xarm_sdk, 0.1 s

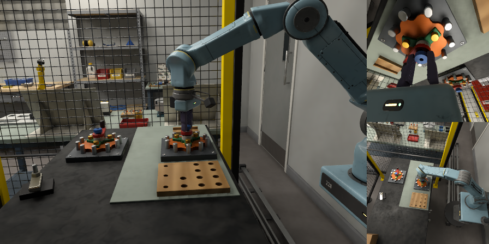R 640 -91 85, 0 0 -100, 50 87 0, 25. Base. Camera 683 694 318, -5 -96 -27, -100 6 -3
arm.set_servo_cartesian([640.3, -91.5, 85.1, -179.9, 0.1, 150.2])
arm.set_gripper_position(298)
base.move(0.0, 0.0, 0.0)

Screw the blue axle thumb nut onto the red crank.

arm.set_servo_cartesian([641.5, -92.2, 84.1, -179.9, 0.1, 142.7])
arm.set_gripper_position(0)
base.move(0.0, 0.2, 0.0)
